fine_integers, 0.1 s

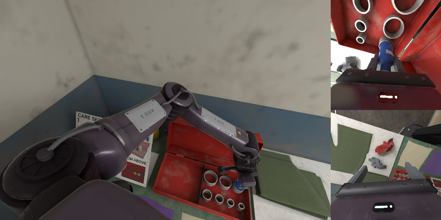R 319 -353 412, 0 0 -100, -71 71 0, 110. L 544 -24 89, 20 -24 -95, 77 64 0, 40. Base. Head 43 43. Camera 116 54 769, 53 50 -68, 68 -73 0
31949,-35344,41171,-12055,29001,58,11000,54364,-2432,8920,12037,25802,-1899,4009,0,0,0,7493,7499

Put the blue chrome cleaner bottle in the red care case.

31927,-35330,41179,-12058,29007,35,11000,54325,-2531,8438,12035,25791,-1912,2788,-1,-2,2,7487,7521
